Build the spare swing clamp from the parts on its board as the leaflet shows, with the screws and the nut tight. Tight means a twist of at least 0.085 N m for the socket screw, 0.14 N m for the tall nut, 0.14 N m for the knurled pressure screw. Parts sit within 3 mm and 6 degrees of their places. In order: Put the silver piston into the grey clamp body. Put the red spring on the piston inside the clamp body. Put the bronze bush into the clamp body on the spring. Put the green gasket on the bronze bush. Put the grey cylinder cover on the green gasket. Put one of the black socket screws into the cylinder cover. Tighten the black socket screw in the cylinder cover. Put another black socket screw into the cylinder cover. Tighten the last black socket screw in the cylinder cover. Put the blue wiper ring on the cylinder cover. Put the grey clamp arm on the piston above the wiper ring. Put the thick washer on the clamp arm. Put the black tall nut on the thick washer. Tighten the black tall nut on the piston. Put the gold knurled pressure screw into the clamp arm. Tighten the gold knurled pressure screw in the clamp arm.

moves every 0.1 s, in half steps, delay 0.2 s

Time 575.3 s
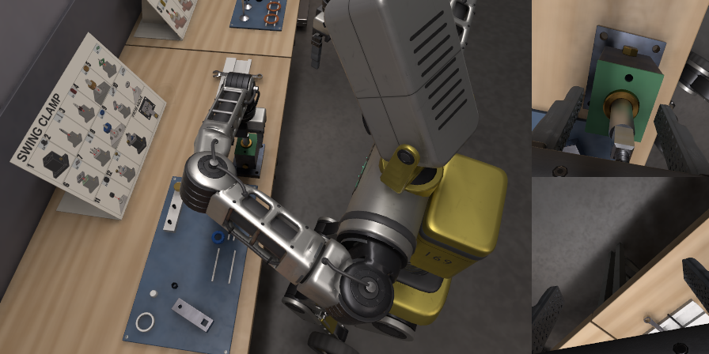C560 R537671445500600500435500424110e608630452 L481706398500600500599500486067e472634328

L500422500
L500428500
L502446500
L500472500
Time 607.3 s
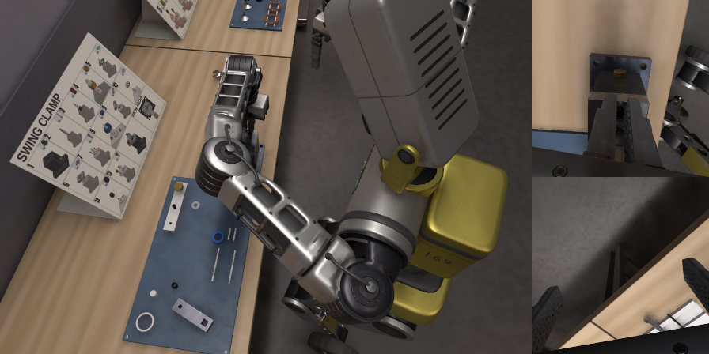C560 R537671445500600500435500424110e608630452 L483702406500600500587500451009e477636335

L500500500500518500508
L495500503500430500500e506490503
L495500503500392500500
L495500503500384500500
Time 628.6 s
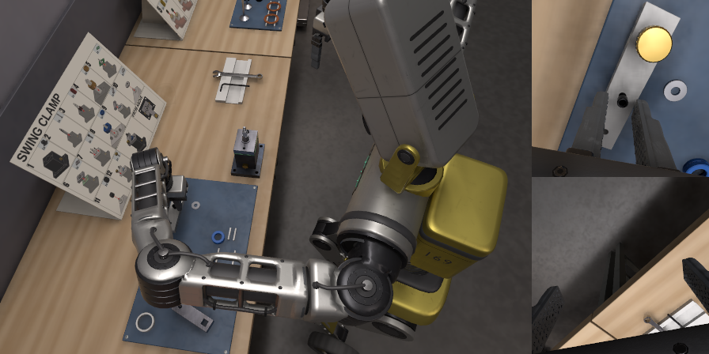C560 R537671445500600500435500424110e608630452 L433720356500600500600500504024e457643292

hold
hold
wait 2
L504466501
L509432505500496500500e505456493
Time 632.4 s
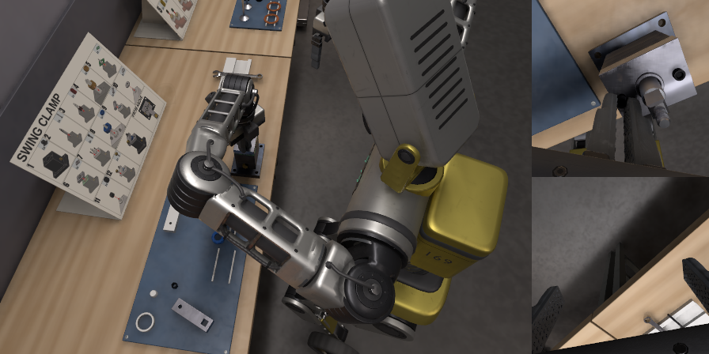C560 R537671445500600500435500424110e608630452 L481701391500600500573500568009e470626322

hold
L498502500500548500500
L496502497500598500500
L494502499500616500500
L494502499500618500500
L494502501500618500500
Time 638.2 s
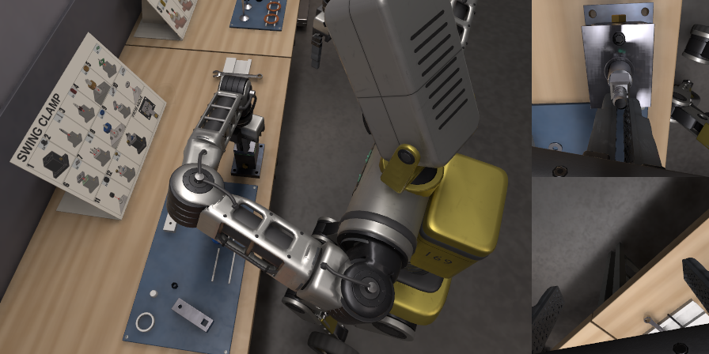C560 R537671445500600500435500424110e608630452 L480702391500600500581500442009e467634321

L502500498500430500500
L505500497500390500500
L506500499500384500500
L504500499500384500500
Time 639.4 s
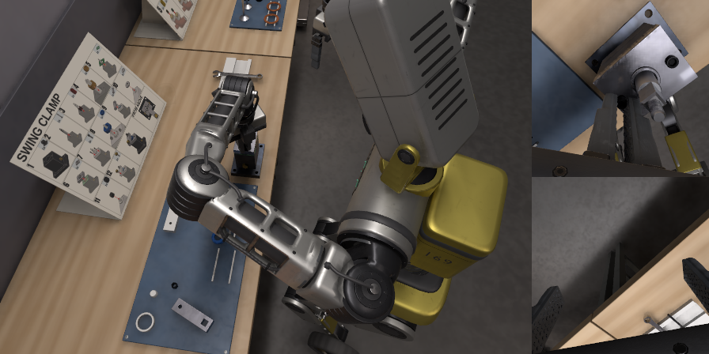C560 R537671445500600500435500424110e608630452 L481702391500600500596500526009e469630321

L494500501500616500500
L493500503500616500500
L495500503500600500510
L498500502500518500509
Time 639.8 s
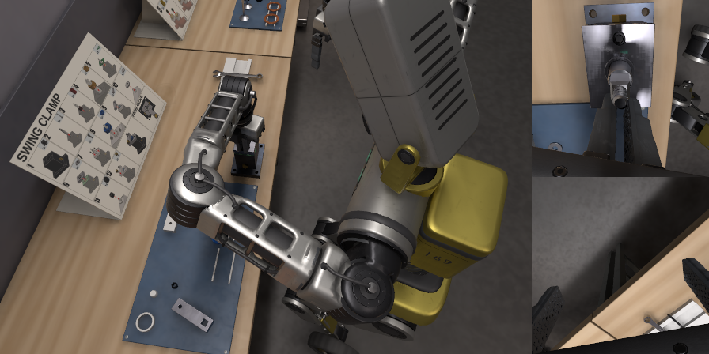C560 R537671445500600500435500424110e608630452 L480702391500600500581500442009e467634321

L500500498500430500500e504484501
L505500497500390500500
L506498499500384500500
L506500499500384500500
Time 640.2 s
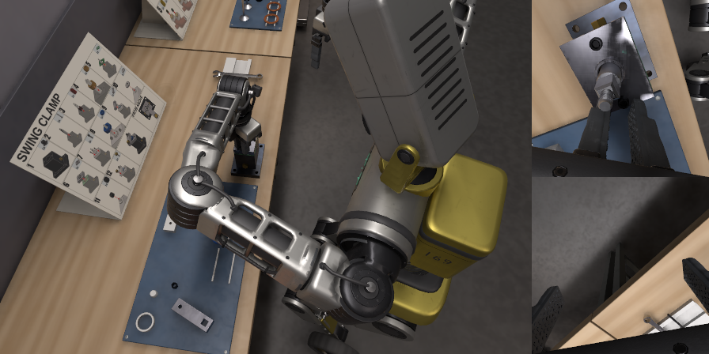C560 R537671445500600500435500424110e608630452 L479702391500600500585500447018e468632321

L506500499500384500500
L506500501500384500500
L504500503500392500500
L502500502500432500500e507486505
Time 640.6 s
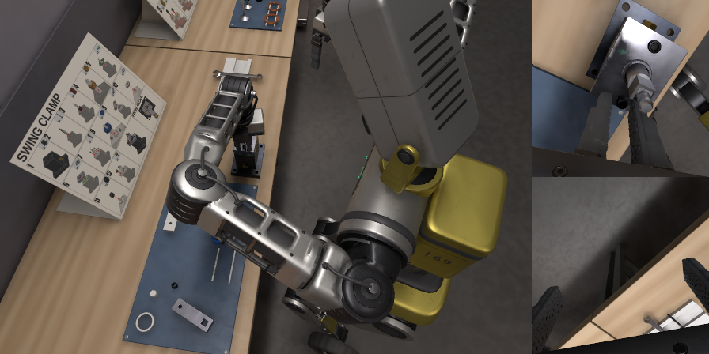C560 R537671445500600500435500424110e608630452 L481702390500600500594500533018e469629322

hold
L500500500500496500500
hold
hold
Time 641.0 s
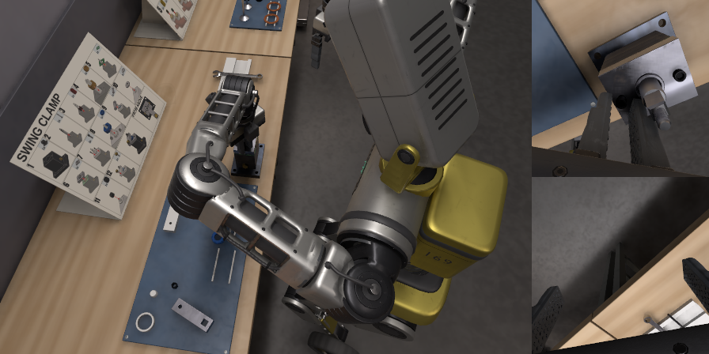C560 R537671445500600500435500424110e608630452 L481702391500600500573500568018e470627322

L498500500500550500483
L496500497500600500500
L494500497500616500500
L494500499500616500500
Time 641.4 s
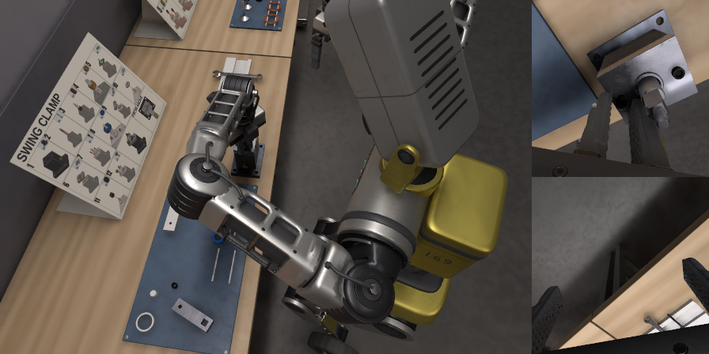C560 R537671445500600500435500424110e608630452 L481702391500600500588500547009e469629322

L494500501500616500500
L494500501500616500500e496510497
L493500503500616500500
L495500503500600500510
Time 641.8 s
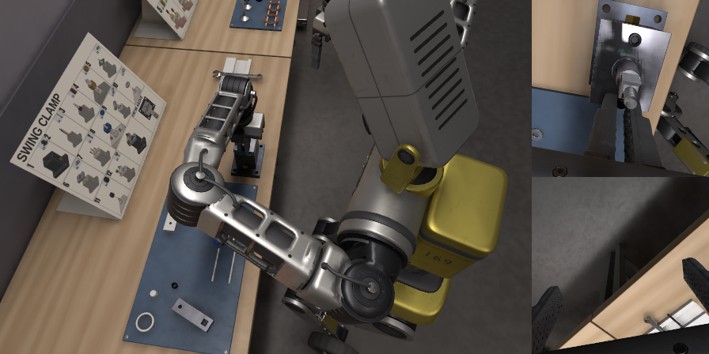C560 R537671445500600500435500424110e608630452 L480702391500600500592500461009e468633321

L498500502500518500508
L500500498500430500500
L505500497500392500500
L507500497500384500500
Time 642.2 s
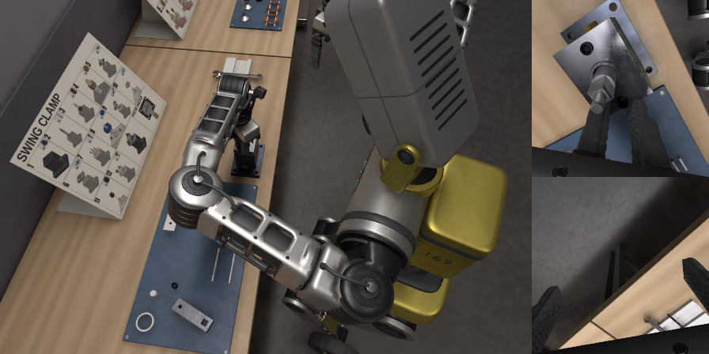C560 R537671445500600500435500424110e608630452 L479702391500600500572500430017e467634321

L506500499500384500500e508478503
L506500501500384500500
L506500501500382500500
L504500501500400500483
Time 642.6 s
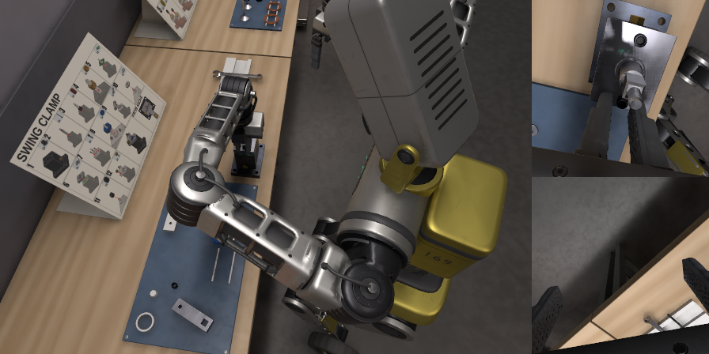C560 R537671445500600500435500424110e608630452 L480702390500600500599500511017e469630321

L500500500500482500500
L496500499500570500500
L494500499500610500500
L494500499500616500500
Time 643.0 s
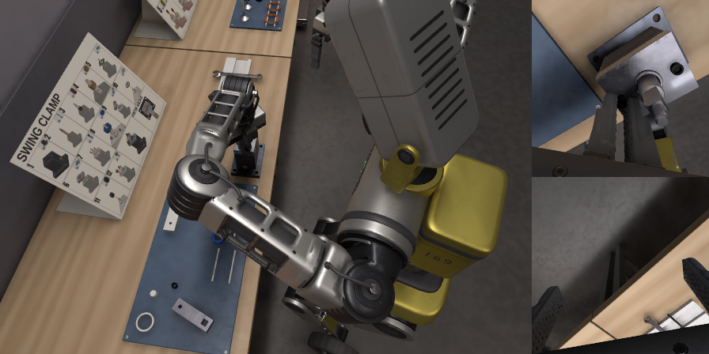C560 R537671445500600500435500424110e608630452 L481702391500600500589500547009e469629322

L494500501500616500500
L494500501500616500500e496510497
L493500503500616500500
L495500503500600500510
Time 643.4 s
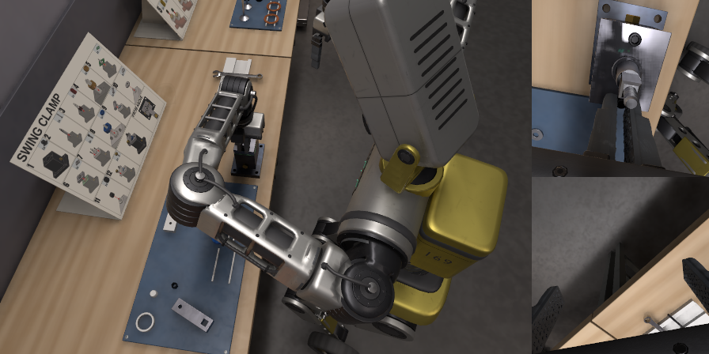C560 R537671445500600500435500424110e608630452 L480702390500600500592500461009e467633321

L498500502500518500509
L500500498500430500500
L505500497500390500500
L507500497500384500500
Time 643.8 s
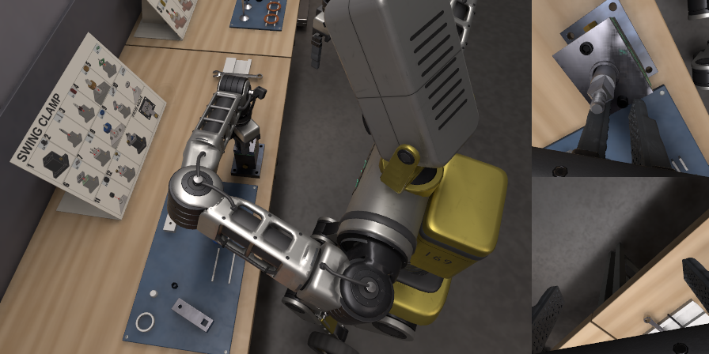C560 R537671445500600500435500424110e608630452 L479702391500600500572500430018e467634321

L506500499500384500500e508478503
L506500501500384500500
L506500503500384500500
L504500501500400500483
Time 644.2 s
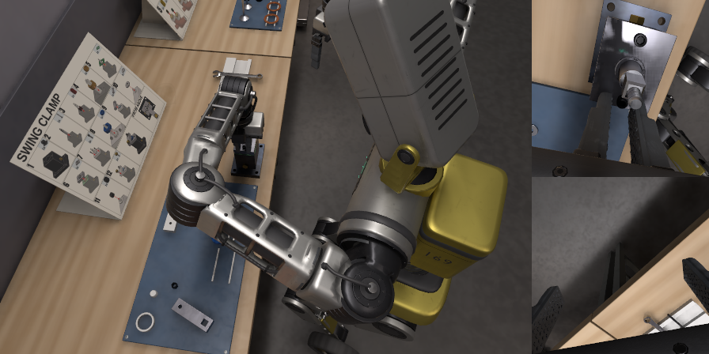C560 R537671445500600500435500424110e608630452 L480702390500600500599500511018e469630321

L500500500500482500500
L498500498500570500500
L496500499500608500500
L494500499500616500500
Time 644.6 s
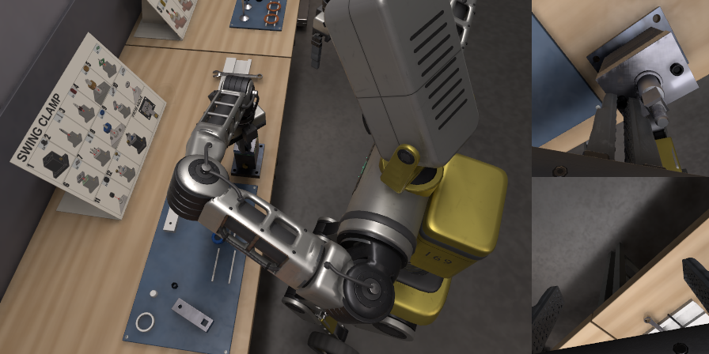C560 R537671445500600500435500424110e608630452 L481702391500600500589500546009e469630322

L494500501500616500500
L494500501500616500500e496510497
L493500503500616500500
L495500503500600500510
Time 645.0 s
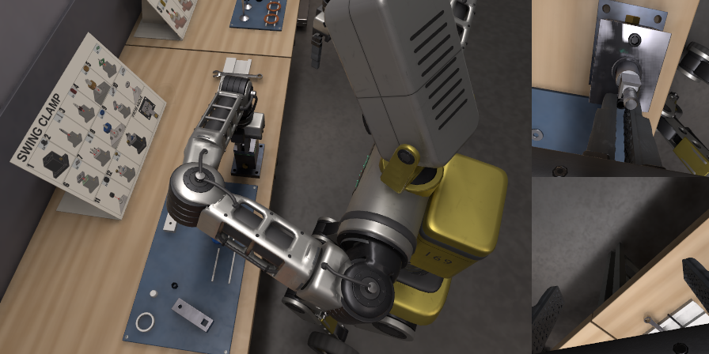C560 R537671445500600500435500424110e608630452 L480702391500600500592500461009e467633321

L498500502500518500508
L500500498500430500500
L505500497500390500500
L505500497500384500500
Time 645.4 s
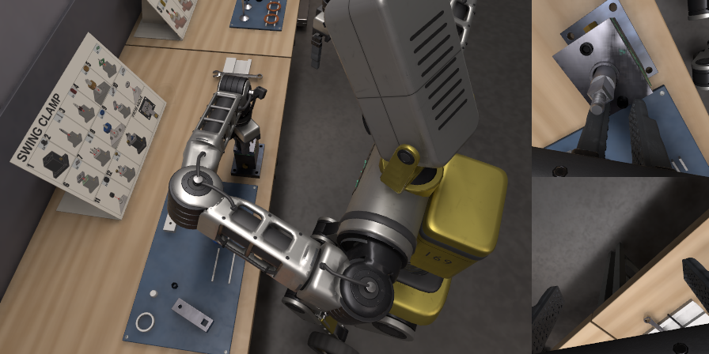C560 R537671445500600500435500424110e608630452 L479702391500600500572500430017e467634321

L506500499500384500500e508478503
L506500501500384500500
L506500501500384500500
L504500501500400498483
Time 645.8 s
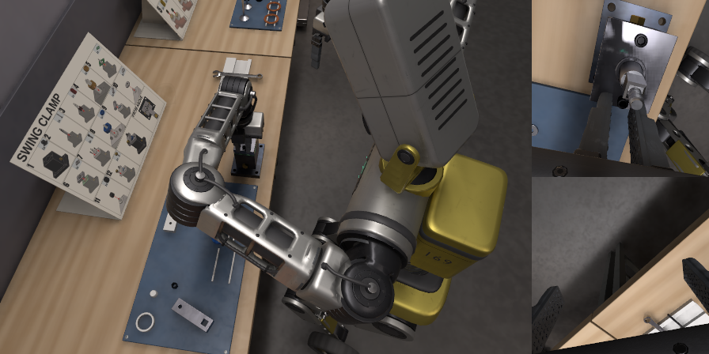C560 R537671445500600500435500424110e608630452 L480702390500600500599500511017e469630321

L500500500500482500500
L496500499500570500500
L494500499500610500500
L494500499502616500500
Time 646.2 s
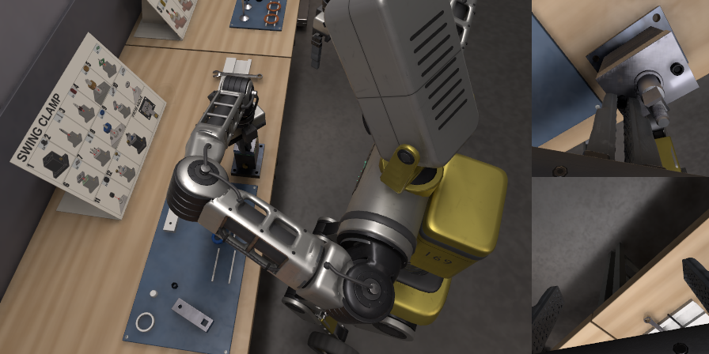C560 R537671445500600500435500424110e608630452 L481702391500600500589500546009e469630321

L494500501502616500500
L493500503500616500500e498510500
L493500503500616502500
L495500503500600502510
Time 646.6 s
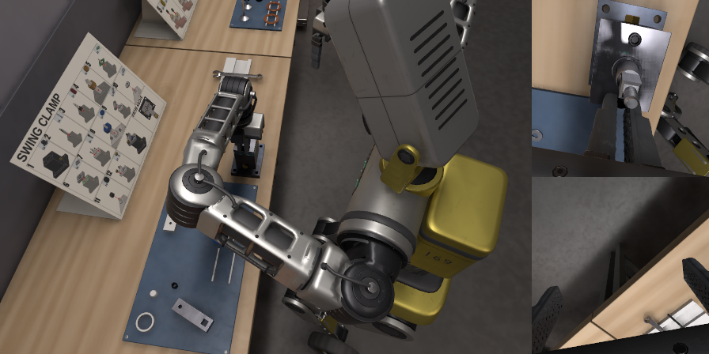C560 R537671445500600500435500424110e608630452 L480702390500600500592500461009e467633321

L498500502500518500509
L502500498500430500500
L505500497500390500500
L507500497500384500500
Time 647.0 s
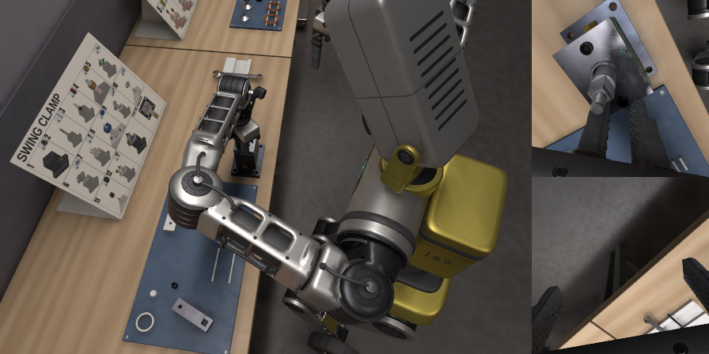C560 R537671445500600500435500424110e608630452 L479702391500600500572500430018e467634321

L506500499500384500500e508476503
L506500501500384500500
L504500503500384500500
L504502501500400500483
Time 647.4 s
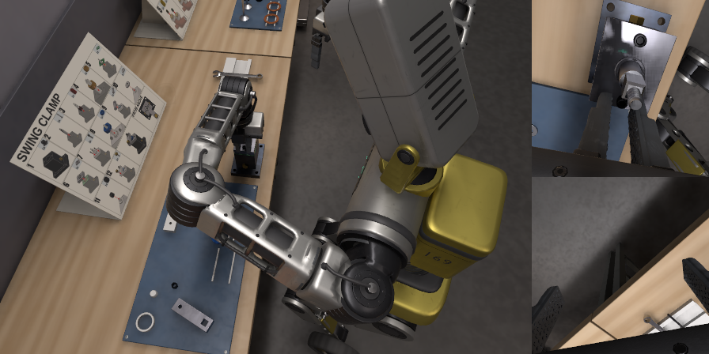C560 R537671445500600500435500424110e608630452 L480702390500600500599500511018e469630321

L500500500500482500500
L498500498500570500500
L496500499500608500500
L494500499500616500500
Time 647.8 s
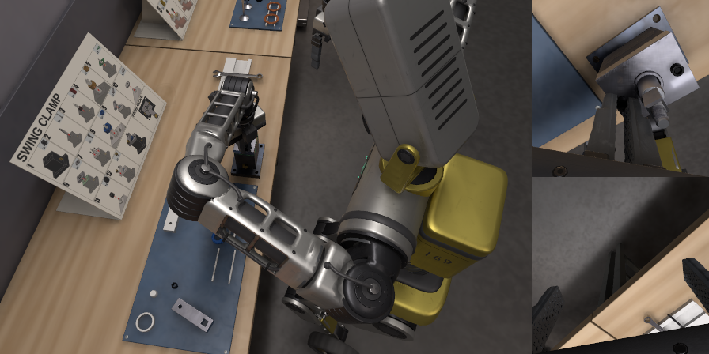C560 R537671445500600500435500424110e608630452 L481702391500600500589500546009e469630321

L494500501500616500500
L494500501500616500500
L493500503500616500500
L495498503500600500510
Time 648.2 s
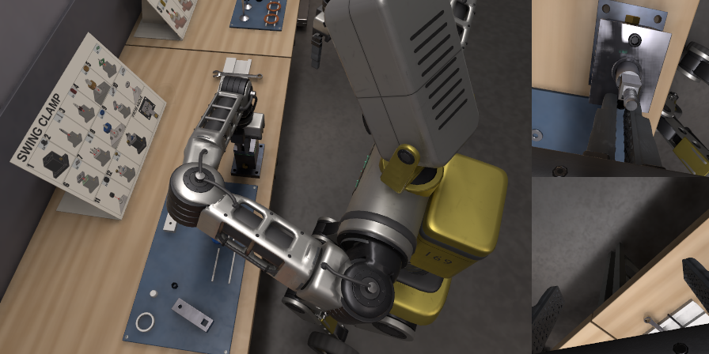C560 R537671445500600500435500424110e608630452 L480702391500600500592500461009e467634321

L498498502502518500508e500494498
L500500498500430500500
L505500497500392500500
L506500499500384500500
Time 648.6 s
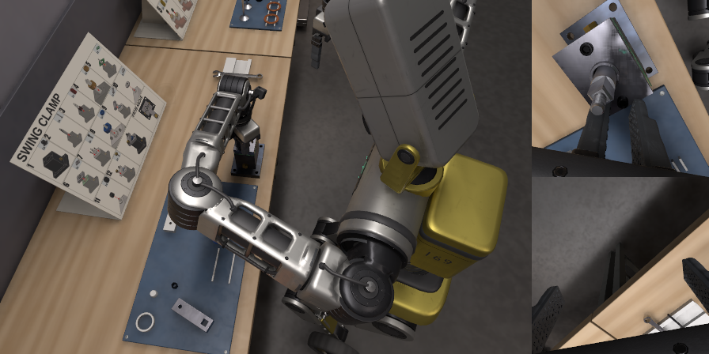C560 R537671445500600500435500424110e608630452 L479702391500600500572500430017e467634321

L506500499500382500500
L506500499500384500500
L506500501500384498500
L504500503500392500500e509480505
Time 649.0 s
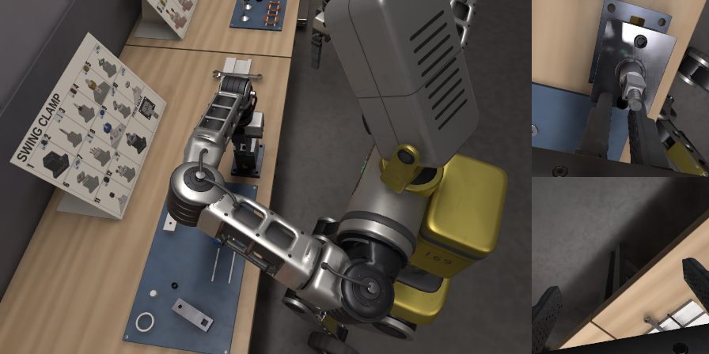C560 R537671445500600500435500424110e608630452 L480702391500600500599500511017e468631321

L502500502500432500500
hold
hold
L500500498500500500500
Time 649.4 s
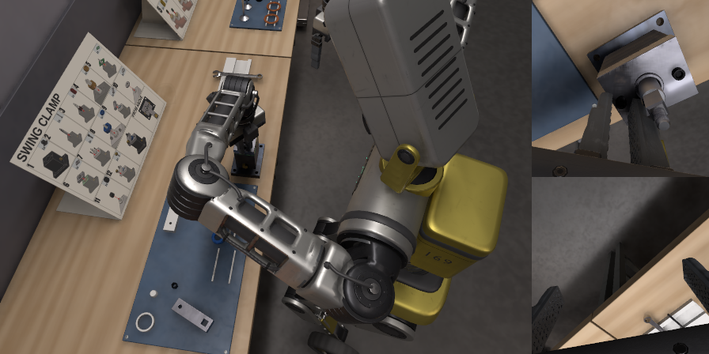C560 R537671445500600500435500424110e608630452 L481702391500600500574500568017e469628322

L500500500
L498500500500508500483
L498500498500550500500
L496500497500594500500
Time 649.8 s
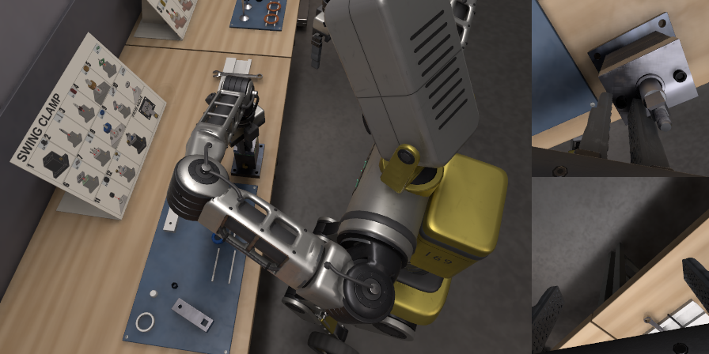C560 R537671445500600500435500424110e608630452 L481702391500600500575500566009e469628322

L496500497500612500500
L494500499500616500500
L494500499500618500500
L494500501500616500500
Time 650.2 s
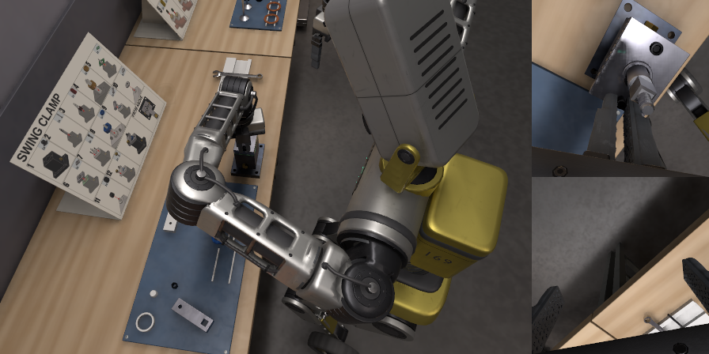C560 R537671445500600500435500424110e608630452 L480702391500600500600500493009e468632321

L494500501500616500500e498508500
L495500503500600500510
L498500500500518502509
L500500498500430502500
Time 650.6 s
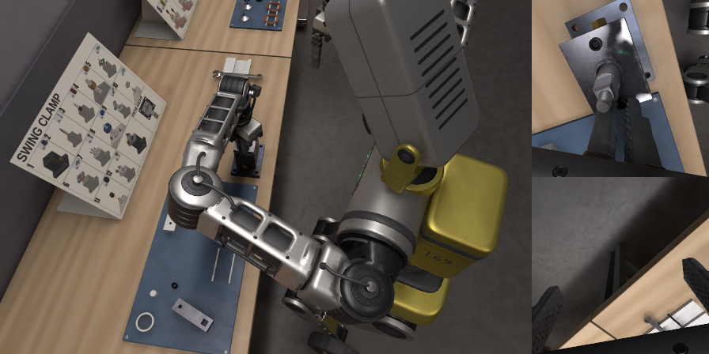C560 R537671445500600500435500424110e608630452 L479702391501600500561499421009e467635321

L505500497500390500500
L506500499502384500500
L504500499500384500500
L504500501500384498500e508480503
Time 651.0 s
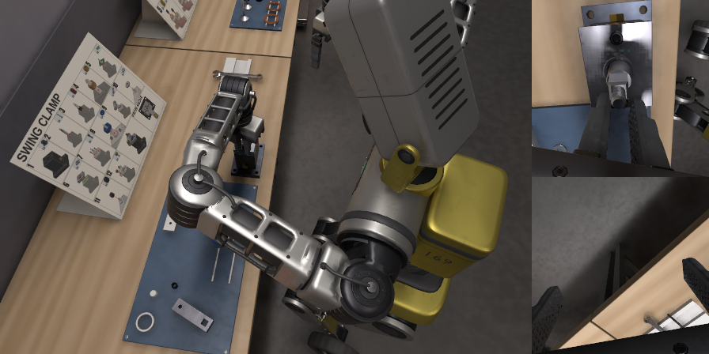C560 R537671445500600500435500424110e608630452 L480702390500600500598500478018e467633321

L506500503500382500500
L506500501500400500483
L500500500500482500500
L496500499500570500500
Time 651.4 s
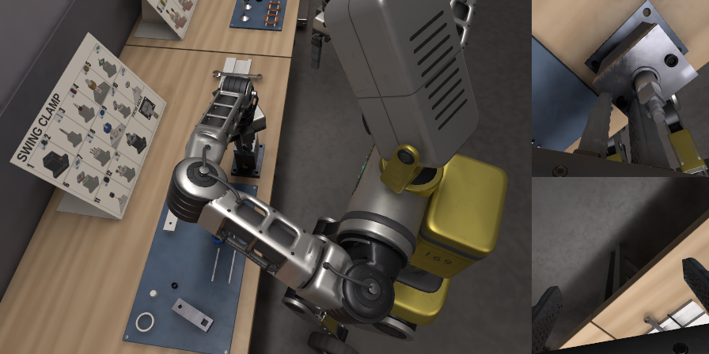C560 R537671445500600500435500424110e608630452 L481702391500600500581500558009e469629322

L494500499500610500500
L494498499500616500500
L494498501500616500500
L494498501500616500500
